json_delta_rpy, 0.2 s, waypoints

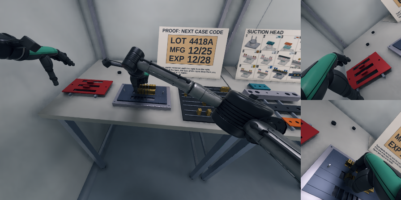R 637 39 38, 1 4 -100, 99 -16 0, 4, tips 16 33 124, 16 58 125, 7 45 63, -10 43 56, -22 42 51. L 612 332 151, 24 -4 -97, -96 15 -24, 96, tips 15 12 123, 21 -106 124, 4 -106 125, -13 -107 122, -28 -104 102. Base. Camera 180 -4 373, 74 -4 -67, -5 -100 1

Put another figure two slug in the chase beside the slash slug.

{"right": {"position": {"x": 0.3, "y": 0.1, "z": -0.4}, "grip": 0.05, "thumb": {"thumb_x": 0.3, "thumb_y": -0.3, "thumb_z": -0.2}, "index": {"index_x": 0.0, "index_y": 2.0, "index_z": 0.0}, "middle": {"middle_x": 0.0, "middle_y": 0.1, "middle_z": 0.0}, "ring": {"ring_x": -0.3, "ring_y": -0.6, "ring_z": 0.4}, "little": {"little_x": 0.4, "little_y": 0.1, "little_z": 0.2}}, "left": {"position": {"x": 0.4, "y": -0.1, "z": -0.2}}}
